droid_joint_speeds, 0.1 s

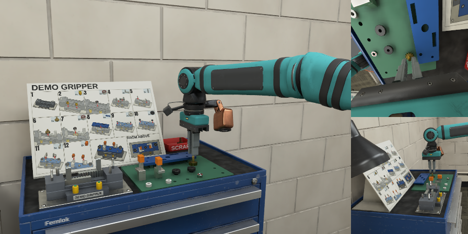R joints 0 -8 102 0 86 101, 578 1 48, 0 0 -100, 98 -19 0, 13. Camera -133 594 323, 79 -58 -18, -59 -81 1

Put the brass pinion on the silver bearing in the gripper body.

[0.00, 0.00, 0.09, 0.00, -0.09, 0.00, 0.89]
